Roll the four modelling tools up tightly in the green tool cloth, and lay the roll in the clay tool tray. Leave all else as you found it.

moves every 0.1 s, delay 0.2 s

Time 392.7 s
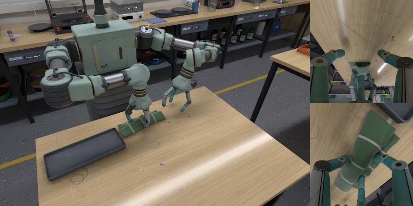C537 R481647416499600502446497584068t500458647i537521647m463521647e419582383 L517641438465591477585521451089t500553646i546474647m455474646e572604511

R499501500
hold
hold
hold
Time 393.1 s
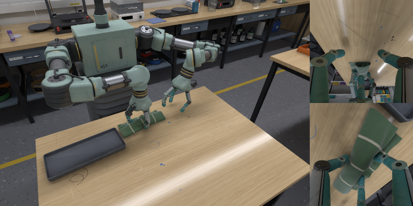C537 R481648416499600502446497584068t500458647i537521647m463521647e419583383 L517641438465591477585521451089t500553646i546474647m455474646e572604511

R499499501t500509500i493496500m507496500
Rt500513500i490494500m510494500
R498500501t500513500i490494500m511494500
R498500501t500507500i489493500m511493500
R498500501t500504498i498497499m503497499
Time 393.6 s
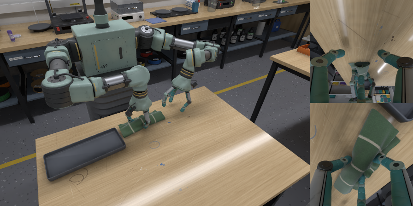C537 R481648416499600502446498584054t500466648i530519647m470519647e419583383 L517641438465591477585521451089t500553646i546474647m455474646e572604511

Rt500510497i494494497m506494497
Rt500513496i491493496m509493496
Ri490494497m509494497
Ri493495498
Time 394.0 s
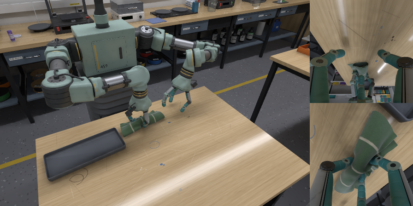C537 R481648417499600502446498584038t500474646i523514645m477514645e419583383 L518641438465591477585521451089t500553646i546474647m455474646e572604511

Rt500507498i495496498m505496498
Rt500507498i497496499m504495498
Rm503496499
hold
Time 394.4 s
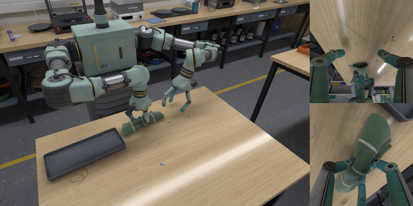C537 R481648417499600502446498584029t500476646i517513644m482512644e419583383 L517641438465591477585521451089t500553646i546474647m455474646e572604511

Rt500507498i498495499m503496499
Rt500507498
hold
Rt500507498
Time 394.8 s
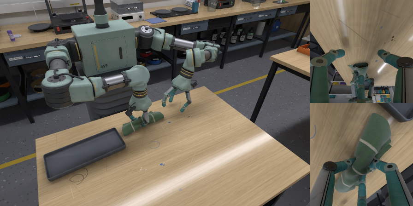C537 R481648417499600502446498584026t500477646i515513643m484512644e419583383 L517641438465591477585521451089t500553646i546474647m455474646e572604511

Rt500508498m502496499
hold
R498500501m503495499
R498499501i498495499
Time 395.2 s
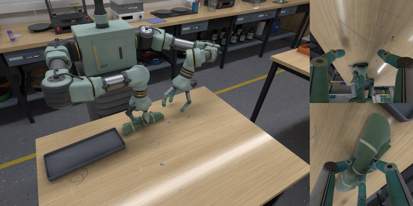C537 R481648417499600502446498584026t500477646i515512643m484512644e419583383 L517641438465591477585521451089t500553646i546474647m455474646e572604511

R498498501t500509497
R498497501
R498496501i498495499
R499494500t500508498i499495500m502495499
